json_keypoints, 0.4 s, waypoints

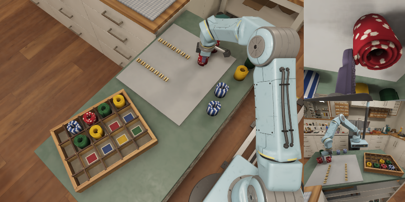R 537 -387 66, 0 0 -100, 48 -88 0, 66. Base. Camera 259 210 910, 34 -29 -89, -75 -66 -7
{"arm": {"points": [537.2, -386.7, 185.6, 516.6, -349.6, 65.4, 557.9, -424.9, 65.8]}, "base": [0.0, 0.0, 0.000]}

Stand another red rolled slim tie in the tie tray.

{"arm": {"points": [537.0, -386.6, 185.8, 520.8, -357.4, 65.6, 553.5, -417.0, 66.0]}, "base": [0.0, -0.1, 0.000]}
